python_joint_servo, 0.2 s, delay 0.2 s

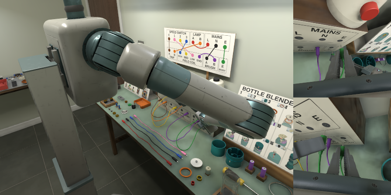R joints 54 47 -99 100 -160 24 -79, 609 -162 906, 50 47 -73, 0 -84 -55, 12. L joints 71 10 -112 97 21 -49 129, 609 -150 988, 50 -46 -73, 0 -84 54, 11. Torso joints 946. Camera -159 -741 1592, 49 74 -45, 81 -58 -7
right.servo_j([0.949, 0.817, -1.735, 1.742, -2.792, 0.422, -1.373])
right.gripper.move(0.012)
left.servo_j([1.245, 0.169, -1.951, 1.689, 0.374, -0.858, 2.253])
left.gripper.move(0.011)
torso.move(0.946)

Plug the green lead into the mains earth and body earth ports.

right.servo_j([0.943, 0.815, -1.727, 1.739, -2.787, 0.424, -1.380])
right.gripper.move(0.000)
left.servo_j([1.243, 0.169, -1.951, 1.682, 0.373, -0.852, 2.251])
left.gripper.move(0.000)
